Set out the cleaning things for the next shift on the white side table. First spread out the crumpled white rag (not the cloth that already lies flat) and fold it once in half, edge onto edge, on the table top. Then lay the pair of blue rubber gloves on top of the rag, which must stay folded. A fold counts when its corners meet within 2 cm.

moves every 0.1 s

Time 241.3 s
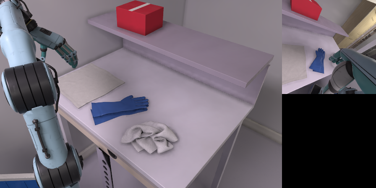C538 R414624463500600500600500504114t518487647i525624648m505625649r485625645l467623622e434584363

hold
R507505496500498499500t500503501i500496501m500496500r500496500l500497501
R517514490501495499500t500507501i500493501m500493500r500493500l500495503
R531524481501491498500t500510501i500491500m500490500r500490500l500493504
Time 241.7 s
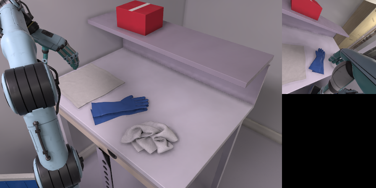C538 R417626462501600500600499506108t518493648i525618650m505619649r485619645l466619624e435583361

R542533474501488497500t500511500i500491500m500490500r500490500
R549539469501486496500t500510500i500490500m500489500r500490500l501494503
R553542467502485496500t500510500i500490500m500489500r500490500l500494502
R554544466502485496500t500510500i500490500m500489500r500489500l500493503
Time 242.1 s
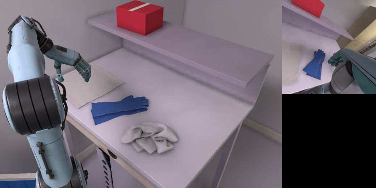C538 R432638453504600502598496521081t518506648i525605649m505605649r485606645l467610628e444582344

R555544466502485495500t500511500i500490500m500490500r500489500l500491502
R555544466502484495500t500510500i500489500m500490500r500489500l500490501
R555544465502484495500t500509500i500489500m500489500r500490500l500490500
R555544465502484495500t500509500i500489500m500489500r500490500l500491500
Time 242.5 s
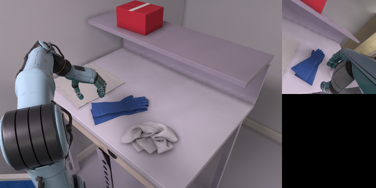C538 R449652442508600505592491538055t518518648i525591649m505591649r485592645l467597630e451584324

R555544465502485495500t500509500i500489500m500489500r500489500l500490500
R555545465502485495500t500509500i500494500m500489500r500489500l500490500
R555544465502485495500t500510500i500494500m500495500r500495500l500489500
R555545466502485495500t500504500i500496500m500496500r500496500l500495500
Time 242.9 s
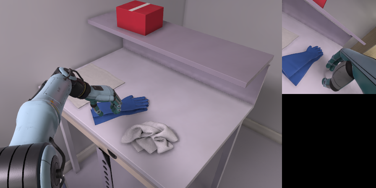C538 R467666432511599508584486552033t518530648i525581650m505580649r485581645l467584630e450589304

R555544466502487496500t500504500l500496500
R551542468502491497500t500504499i500497499m500497499
R545537472t501512497i500493498m500497499e456516480
R532527479501498498500t500501500i500499500m500501500e467513490
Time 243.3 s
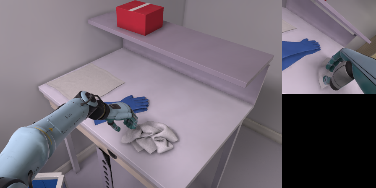C538 R482679422512599510578484560020t519538647i525575648m505577648r485579645l467582630e438594293

R519516487i500502501m500501501
R509507494
hold
hold
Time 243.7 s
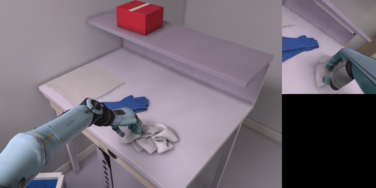C538 R486682420514598511578483561027t518533648i525578649m505578649r485579645l467582630e433596292

hold
R500501500
R498507501500502500500
R496514502500503500500
R494519503500504500500
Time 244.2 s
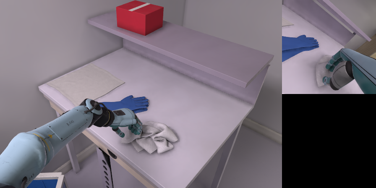C538 R485684420514598510579483559027t518533648i525578649m505578649r485579645l467582630e434596293

R494519503500504500500
R495514502
R497508502
R499503501500501500500
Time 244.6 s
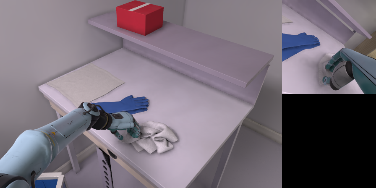C538 R484689421514598510580482557027t518533648i525578649m505578649r485579645l467582630e437596295

hold
hold
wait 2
R500502500
R500503500
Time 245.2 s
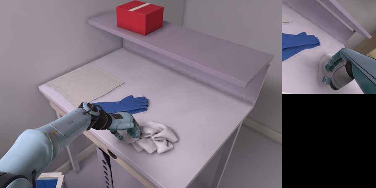C538 R484689421514598510581482556027t518533648i525578649m505578649r485579645l467582630e437595296

R500504500
R500505500
R500505500
R500505500
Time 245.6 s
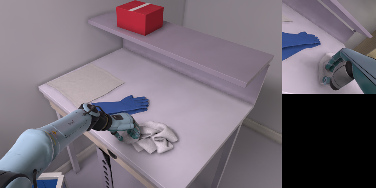C538 R484690421514598510581482556027t518533648i525578649m505578649r485579645l467582630e438595296

R500505500
R500505500m500501499
R500506500
R500506500
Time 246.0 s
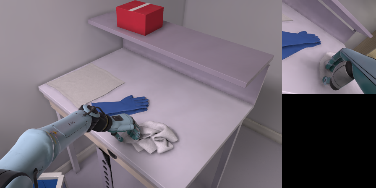C538 R484691421515598510581482556027t518533648i525578649m505579648r485579645l467582630e438595297

R500506500
R500500500t500499500r500501500
Rm500500501
Rt500498500
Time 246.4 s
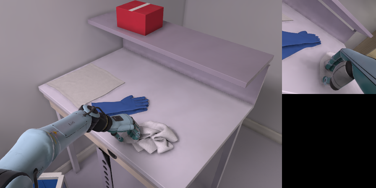C538 R484691421515598510581482556027t518534648i525578649m505579649r485580645l467582630e438595297

hold
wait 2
R500501500501500499500t500502500i500496500m500497500r500497500l500497500
R501501501t500504500i500494500m500495500r500495500l500495500
R502501501502500498500i500494500m500495500r500495500l500495500
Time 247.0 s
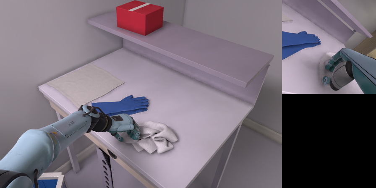C538 R484691421515598511581481556024t518534648i525575650m505577649r485577645l467579630e438596297

R502501502503500497500t500504501i500494500m500495500r500495500l501494500
R502501502503500496500i500494500m500495500r500495500l501494500
R502502502504500495500t500504500i500493500m500495500r500495500l500494500
R502502501504500494500t500506500i500493500m500494500r500495500l500495500
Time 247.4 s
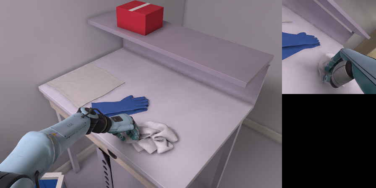C538 R485691422519597513580477556013t518539648i525568650m505571649r485571645l467571630e439597296

R502502501505500493500t500506500i500493500m500494500r500495500l500495500
R502502501506500492500t500505500i500492499m500494500r500495500l500494500
R501502501506500491500t500506499i500493498m500494499r500495500l500494500
R502502501505500493500t500506499m500493499r500495500l500494500
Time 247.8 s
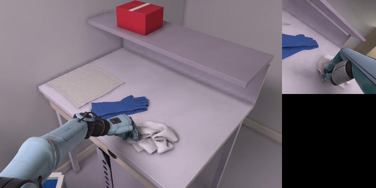C538 R486691422527594519577467554000t518544649i525560650m505565650r485564645l467564630e441599295

Rt500507499m500494499r500495500
R502501501m500494500r500495500
Rt500506499m500495499
Rt500507500l500499500
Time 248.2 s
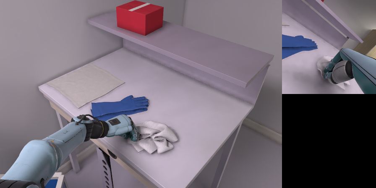C538 R486691423531593521576463553000t517547649i525559649m504560650r485558645l467560630e442600294

R501499500
R501491500499500502500t501508497m501495498
R501482500498500504500t502513495i499493498m501494498
R502473501495500507500t502517493i499490496m501494497
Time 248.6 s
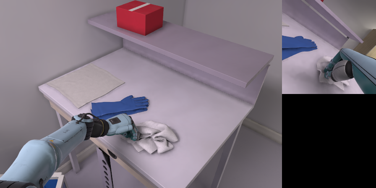C538 R486689423529593521577464553000t517550649i526561650m505557649r485558645l467559630e441600294

R502468501493500510500
R502466502491500512500
R502469502492500512500
R501477502494500508500
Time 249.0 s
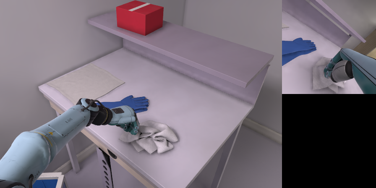C538 R487680423518597513580478556000t518551648i526561650m505557649r485558645l467559630e436596293

hold
Rt500499500i499498500m500502500r500502500l500501500
Ri499500500m500503500r500504500l500504500
Rr500503500
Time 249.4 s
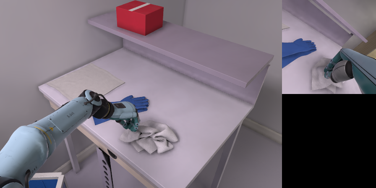C538 R487677423515598510581482556000t518549648i526562650m505559649r485560645l467561630e435595294

Rt500502499i499499499
Rt501503499i499498499
Rt501504499
Rt501504499i500497499
hold
Ri500497499
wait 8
Rt501503499i500498499
hold
hold
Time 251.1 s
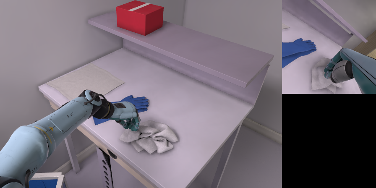C538 R487677423515598510581482556000t517550648i526562650m505560649r485561645l467563630e435595294

Rm500499499
hold
Rt501504499
Ri499497499
hold
Ri500497499
Rt500503499
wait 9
R499500500500500501500t501503499
R496503500499501502500t501500499i499500500m500502500r500503500l500503500
R492505499498501503500t500490501i500510501m500509501r500510500l499508500
R489508499497502503500t500479500i501517500m500524503r500522501l499519500
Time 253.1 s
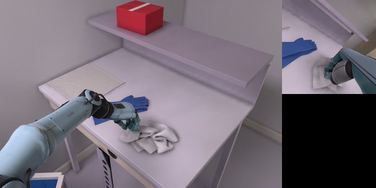C538 R485678423513599509582484556004t517545648i525568650m505566649r485568645l466569630e436595295

R488509499498502503500t500478500i500520500m500517500r500517500l500518500
R488511499498502503500t500486500i499514499m500514499r500511499
R489512499498502503500r500505499l501507500
R491514499498502503500
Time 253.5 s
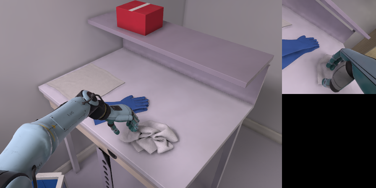C538 R481681422510599507583488554040t517527648i525585649m505585649r485584644l467586630e438594296

R494515499498502503500m500501500
R497516500
R498516500
R499517500
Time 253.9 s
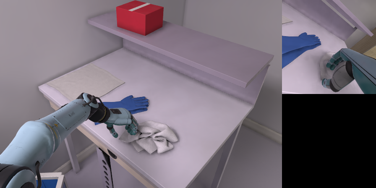C538 R480686422508600505584491553040t517527648i525585649m505585649r485585644l467587630e439594298

R500517500
R500517500
R500515500
R500511500
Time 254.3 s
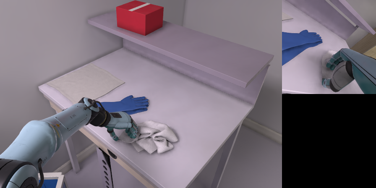C538 R480691422508600505584491553040t517527648i525585649m505585649r485585644l467587630e440593300

hold
R500503500
hold
Rr500501500
hold
Rt500504499i500499500m500498500r500499500l500499500
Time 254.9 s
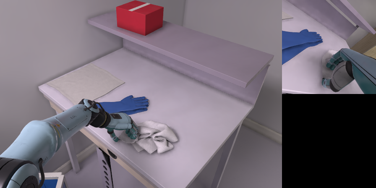C538 R480692422508600505584490553040t517527648i525585649m505585649r485585644l467587630e440593301

Rt500507499i500495500m500495500r500496500l500496500
Rt500506500
Ri500495500m500495500r500496500l501495500
Rt500503500i500495500m500495500r500496500l501494500
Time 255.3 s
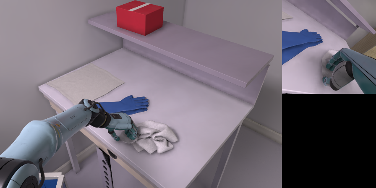C538 R480692422508600505584490553029t518533648i525580649m505580649r485581644l467583630e440593301

Rt500504500i500495500m500495500r500496500
R499502500t500504500i500495500m500495500r500496500l500494499
Rt500504500i500495500m500495500r500496500l500494499
Rt500504500i500495500m500495500r500496500l500495500
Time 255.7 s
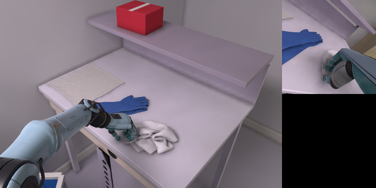C538 R480692422508600505584490553019t518537648i525574649m505575649r485576644l467575630e440593301

R500501499t500505500i500495500m500495500r500496500l500496500
Rt500505500i500495500m500495500r500496500l500496500
Rt500505500i500495500m500494500r500496500l500495500
R500502500t500505500i500495500m500494500r500496500l500495500
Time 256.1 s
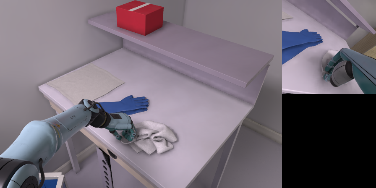C538 R480692422508600505584490553008t518543648i525567649m505569649r485571644l467570630e440593301

Rt500505500i500494500m500494500r500496500l500495500
Rt500505500i500494500m500494500r500496500l500495500
R500501500t500505499i500494499m500494499r500496500l500495500
Rt500506500i500494499m500494500r500496500l500495500
